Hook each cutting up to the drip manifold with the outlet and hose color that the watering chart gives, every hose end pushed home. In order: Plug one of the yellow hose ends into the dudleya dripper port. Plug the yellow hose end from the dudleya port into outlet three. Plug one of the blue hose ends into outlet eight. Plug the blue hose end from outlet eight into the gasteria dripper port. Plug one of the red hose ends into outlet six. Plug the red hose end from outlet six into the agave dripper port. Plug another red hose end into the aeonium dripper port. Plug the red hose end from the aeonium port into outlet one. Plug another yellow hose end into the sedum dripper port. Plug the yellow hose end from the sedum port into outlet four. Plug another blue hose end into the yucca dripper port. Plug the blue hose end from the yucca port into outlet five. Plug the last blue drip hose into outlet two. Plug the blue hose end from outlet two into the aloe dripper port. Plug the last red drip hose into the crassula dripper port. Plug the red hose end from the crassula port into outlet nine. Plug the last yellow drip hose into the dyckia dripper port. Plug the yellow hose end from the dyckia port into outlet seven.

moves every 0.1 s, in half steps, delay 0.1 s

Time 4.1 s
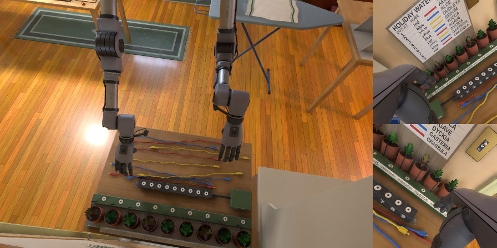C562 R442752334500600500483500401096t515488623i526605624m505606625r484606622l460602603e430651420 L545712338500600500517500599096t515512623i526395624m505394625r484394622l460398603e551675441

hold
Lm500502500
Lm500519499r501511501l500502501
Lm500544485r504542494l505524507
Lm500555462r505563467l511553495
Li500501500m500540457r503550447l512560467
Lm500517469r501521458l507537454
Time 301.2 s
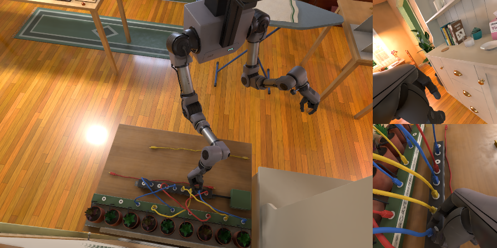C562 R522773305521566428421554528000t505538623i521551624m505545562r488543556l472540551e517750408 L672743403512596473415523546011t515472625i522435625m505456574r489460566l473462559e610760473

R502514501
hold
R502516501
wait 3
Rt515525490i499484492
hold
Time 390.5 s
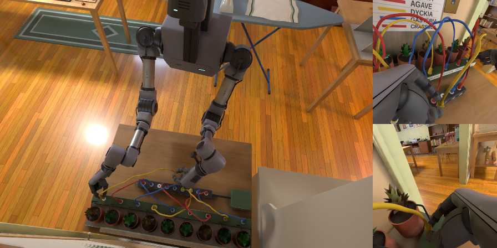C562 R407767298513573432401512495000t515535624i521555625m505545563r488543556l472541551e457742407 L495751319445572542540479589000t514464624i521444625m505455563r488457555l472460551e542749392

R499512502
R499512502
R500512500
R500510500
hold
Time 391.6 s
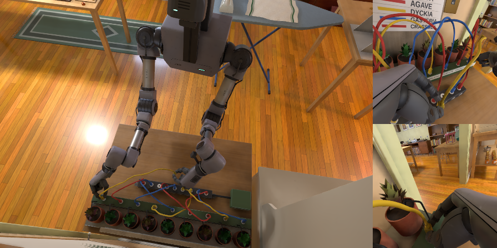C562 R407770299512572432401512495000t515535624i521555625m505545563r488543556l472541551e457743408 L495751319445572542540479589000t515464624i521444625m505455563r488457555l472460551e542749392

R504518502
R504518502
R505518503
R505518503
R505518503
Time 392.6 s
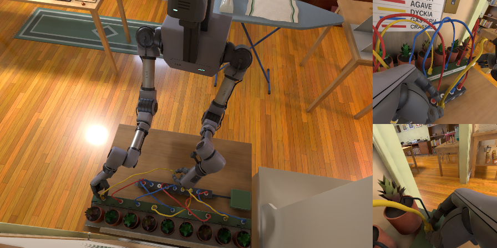C562 R407772298512572431401512495000t516535624i521555625m505545563r488543556l472541551e457743408 L495751319445572542540479589000t515464624i521444625m505455563r488457555l472460551e542749392

R505520503
hold
hold
Rt503521492i498481491
Lt505477491i498522489
R505520503503500499500
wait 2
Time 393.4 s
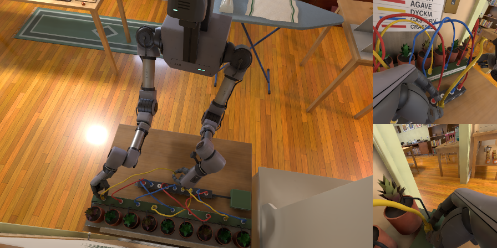C562 R407772298512572431401512495000t515535624i521555625m505545563r488543556l472541551e457743408 L495751319445572542540479589000t514464624i521444625m505455563r488457555l472460551e542749392

hold
R505518503t503520492i498482491
R505516503t501510497i499491497
R505512503t500499500i500499500
Ri500501500
R503508504t500499500
R502492517t500499500i500499499
R500478534t499498500i500500499
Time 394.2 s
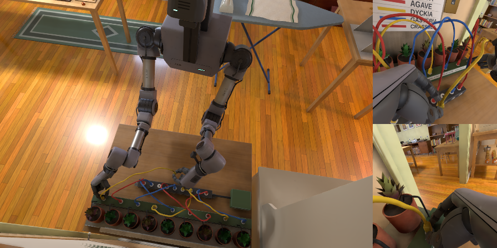C562 R407773299512572432401512495003t516534624i521558626m505545563r488543556l472541551e457744409 L495751319445572542540479589000t514464624i521444625m505455563r488457555l472460551e542749392

R499462558t499494500i500504499m500500501r500499501l500500501
R498450573t500495500i501507500m500499505r500498505l500499504
R498446591m500498507r500497506l501497505
R498450607t500499501i500503501m500498508r500498507l501498506
R499460614504496505500m500500506r500499505
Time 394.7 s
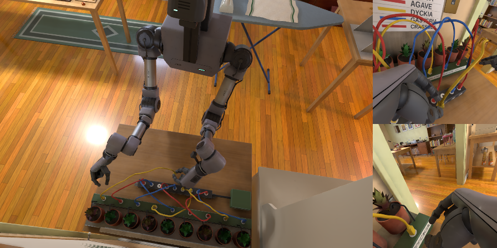C562 R407761318512572432401512495011t515528624i522564625m505544569r489541561l473538555e460753423 L495751319445572542540479589000t514464624i521444625m505455563r488457555l472460551e542749392

R497462618508488511500m500500504r500500504l500500503
R491462608519476524500
R487458599530464538500
R485458585535456545500l500500501
R487460572537454546500
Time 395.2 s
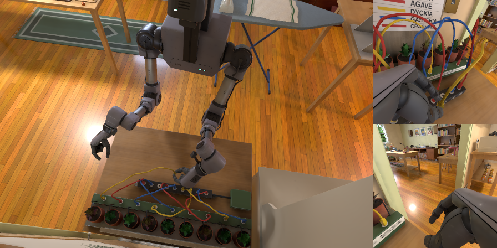C562 R405752344509582443402497480011t515528625i522565626m505543574r489540566l473538559e459759436 L495751319445572542540479589000t514464624i521444625m505455563r488457555l472460551e542749392

R488464562535458545500
R489470551530464538500
R493478539522472527500
R495486527515482519500
R497494514508490511500
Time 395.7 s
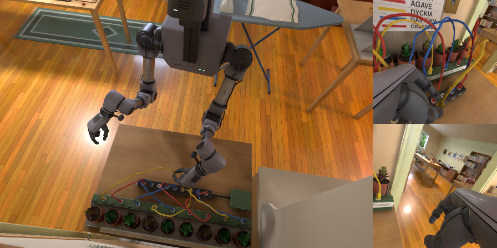C562 R402743362491595470422474442011t515528625i522564626m505543574r489540566l473538559e452761442 L495751319445572542540479589000t514464624i521444625m505455563r488457555l472460551e542749392

hold
R500500500
hold
hold
B498495500
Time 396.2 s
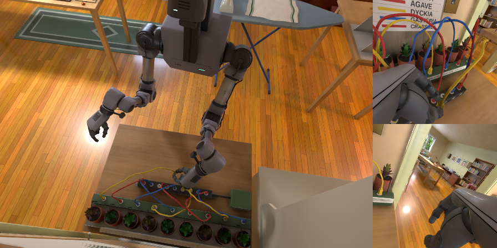C562 R402743363489595471425473440011t515528625i522564626m505543574r489540566l473538559e451761443 L495751319445572542540479589000t514464624i521444625m505455563r488457555l472460551e542749392

B496485500
B494474500
B492463500
B490454500
B487446500
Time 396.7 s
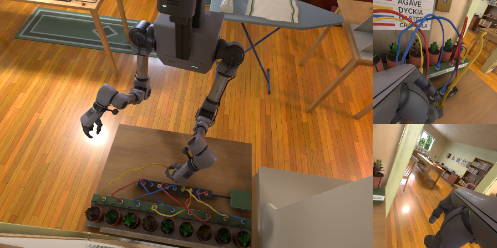C562 R389743370489595471425473440011t515528625i522564626m505543574r489540566l473538559e438761450 L482751326445572542540479589000t514464624i521444625m505455563r488457555l472460551e528749399

B486442500
B485437500
B485435500
Lt507477490 B485434500
B485435501
